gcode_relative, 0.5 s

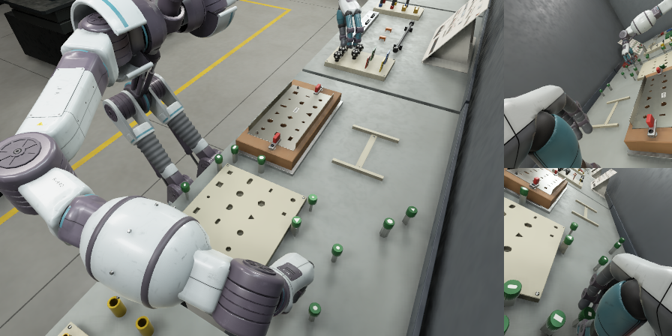R 814 -432 905, 0 0 -100, 20 98 0, 14, tips 22 39 153, 34 74 155, 9 73 154. L 523 484 1028, 29 -29 -91, -64 65 -41, 50, tips 21 -23 154, 30 -93 154, 6 -93 154. Base. Camera 925 -699 1567, -41 57 -71, 82 58 0

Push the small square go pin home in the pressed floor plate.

T1 G91 G1 X-20.8 Y49.4 Z71.4 A0.0 B0.0 C0.0 S0.4
T1 M100 (thumb) 0.2 2.2 -1.1
T1 M100 (index) -0.1 -1.0 0.0
T1 M100 (middle) 0.7 -1.3 -0.1
T2 G91 G1 X0.0 Y0.0 Z0.0 A0.0 B0.0 C0.0 S49.4
